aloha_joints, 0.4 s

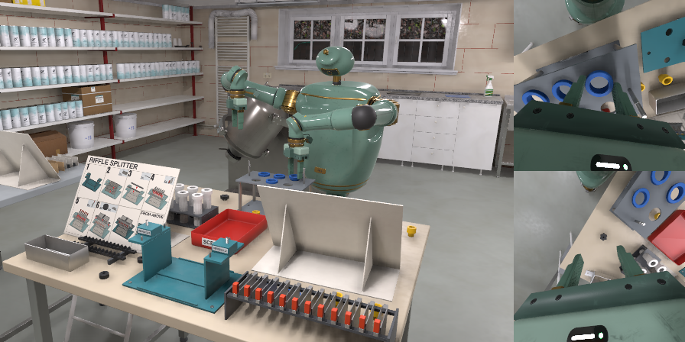R joints 122 58 -98 114 -112 122 -141, 401 -271 336, 0 0 -100, 42 91 0, 62. L joints 100 17 -102 112 119 -94 107, 364 22 163, 0 0 -100, 26 96 0, 49. Torso joints 389. Base. Camera 1751 1053 663, -72 -64 -27, -67 74 1
[1.738, 0.297, -1.779, 1.955, 2.068, -1.641, 1.874, 0.44, 2.137, 1.013, -1.714, 1.982, -1.954, 2.121, -2.459, 0.56, 0.389, 0.000, 0.000, 0.000]

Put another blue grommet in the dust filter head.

[1.730, 0.297, -1.784, 1.952, 2.056, -1.634, 1.876, 0.39, 2.137, 1.011, -1.714, 1.979, -1.954, 2.121, -2.460, 0.56, 0.389, 0.000, 0.000, 0.000]
